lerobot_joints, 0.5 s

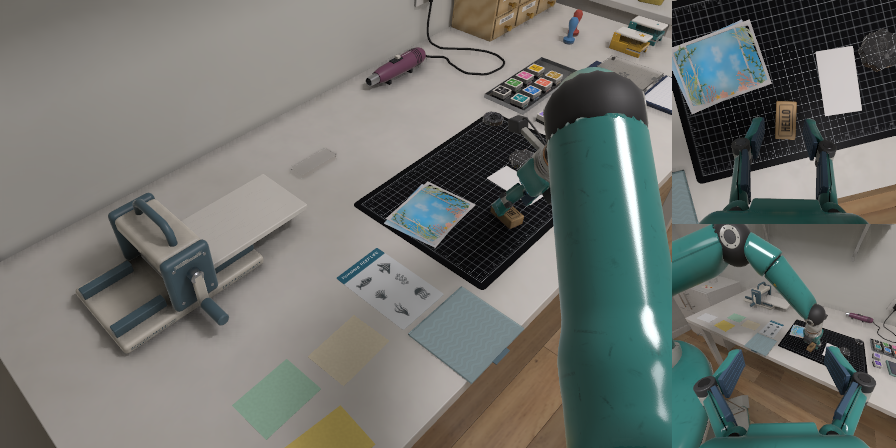R joints 17 0 135 69 61 37, 394 -115 348, 35 90 -27, 94 -33 13, 96. L joints -12 62 76 119 -42 83, 665 126 54, 37 22 -90, 48 -88 -2, 50. Torso joints 530. Camera -108 414 743, 72 3 -69, 2 -100 -2
{"right_j1.pos": 16.7, "right_j2.pos": -0.5, "right_j3.pos": 134.6, "right_j4.pos": 68.7, "right_j5.pos": 61.5, "right_j6.pos": 37.4, "right_grip.pos": 100, "left_j1.pos": -11.8, "left_j2.pos": 61.8, "left_j3.pos": 76.1, "left_j4.pos": 119.2, "left_j5.pos": -42.0, "left_j6.pos": 83.4, "left_grip.pos": 52, "t1.pos": 530.0}

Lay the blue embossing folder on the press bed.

{"right_j1.pos": 16.7, "right_j2.pos": -0.5, "right_j3.pos": 134.6, "right_j4.pos": 68.7, "right_j5.pos": 61.5, "right_j6.pos": 37.4, "right_grip.pos": 100, "left_j1.pos": -17.6, "left_j2.pos": 59.5, "left_j3.pos": 83.7, "left_j4.pos": 117.0, "left_j5.pos": -59.2, "left_j6.pos": 85.4, "left_grip.pos": 31, "t1.pos": 530.0}
